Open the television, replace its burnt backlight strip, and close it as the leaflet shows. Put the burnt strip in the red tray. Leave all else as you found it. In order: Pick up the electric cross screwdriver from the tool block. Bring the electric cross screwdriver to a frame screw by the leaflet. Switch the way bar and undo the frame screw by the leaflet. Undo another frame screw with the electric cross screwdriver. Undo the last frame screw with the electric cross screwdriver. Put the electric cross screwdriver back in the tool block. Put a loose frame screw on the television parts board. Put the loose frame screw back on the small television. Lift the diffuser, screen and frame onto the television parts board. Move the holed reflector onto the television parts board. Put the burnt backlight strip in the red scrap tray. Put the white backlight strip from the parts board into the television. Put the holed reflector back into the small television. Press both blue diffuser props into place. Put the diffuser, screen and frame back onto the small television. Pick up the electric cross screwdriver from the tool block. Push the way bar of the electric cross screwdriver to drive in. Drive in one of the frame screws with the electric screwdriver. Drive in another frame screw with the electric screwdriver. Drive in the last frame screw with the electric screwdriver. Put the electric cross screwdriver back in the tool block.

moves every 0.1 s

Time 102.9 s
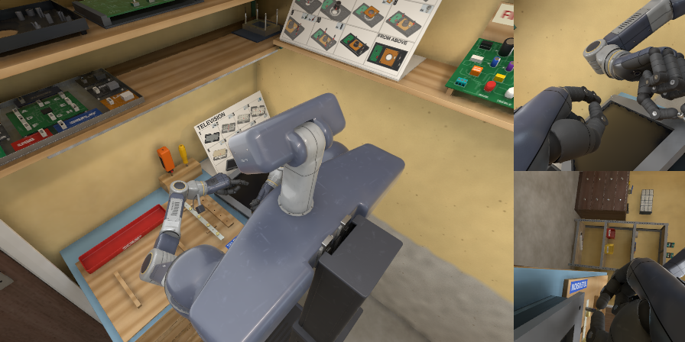C546 R492734413423562487509490401000t518536607i519555608m507544567r490542560l479540554e578707392 L475722432552581527429558461000t533422595i528391622m505460564r490463559l478462555e429692335

R501501498502500505500e507497500
R502501498501500505500
R502501499501500505500e506497499
R502501499502500505500e507495501
R502501498502500505500e507495501
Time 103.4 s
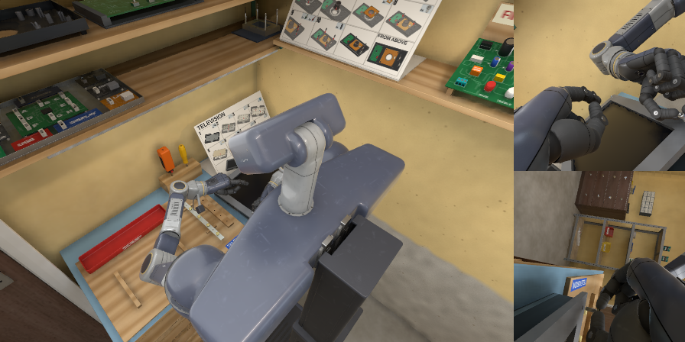C546 R492735413417555489509494401000t518536607i519555608m507544567r490542560l479540554e582705391 L475722432552581527429558461000t533422595i528391622m505460564r490463559l478462555e429692335

R501501499502500504500
R501501499501500503500
R500500498500500501500
Re502498503
hold
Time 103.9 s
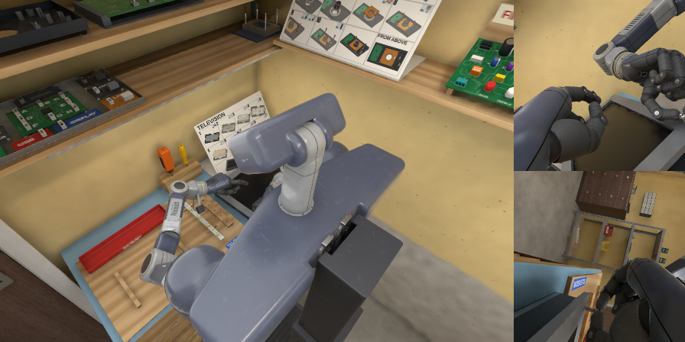C546 R492735413415551490509496401000t518536607i519555608m507544567r490542560l479540554e583704391 L475722432552581527429558461000t533422595i528391622m505460564r490463559l478462555e429692335

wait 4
R500499498
hold
hold
hold
R499500499
hold
R500500499
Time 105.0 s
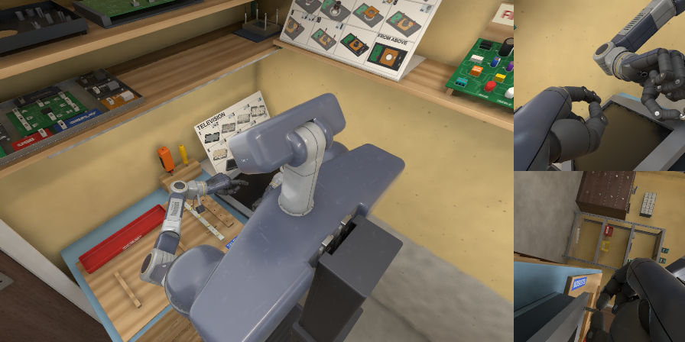C546 R492735413415551490509496401000t518536607i519555608m507544567r490542560l479540554e583704391 L475722432552581527429558461000t533422595i528391622m505460564r490463559l478462555e429692335

R500501499
hold
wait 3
R500500499
hold
R500501499
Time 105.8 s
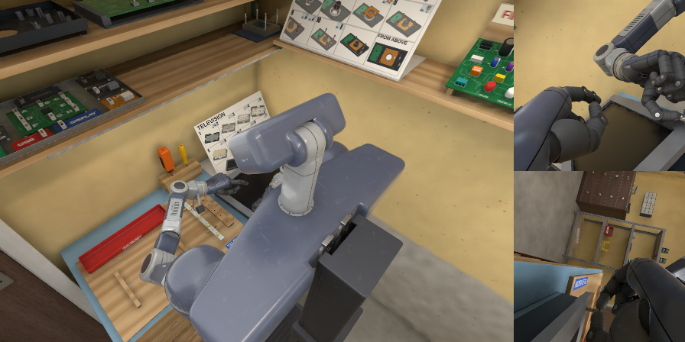C546 R492736413415551490509496401000t518536607i519555608m507544567r490542560l479540554e583704391 L475722432552581527429558461000t533422595i528391622m505460564r490463559l478462555e429692335

hold
R500501498
R500501498
R500502499
hold
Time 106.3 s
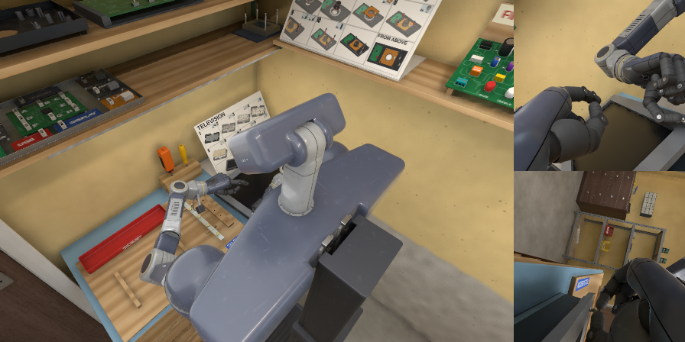C546 R492737413415551490509496401000t518536607i519555608m507544567r490542560l479540554e583704391 L475722432552581527429558461000t533422595i528391622m505460564r490463559l478462555e429692335

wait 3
R501500499
R501501499
Rm500500501l500500501
R500500498t500501500i500499500l500500501
Rt500499500i500501500m500500499l500500499
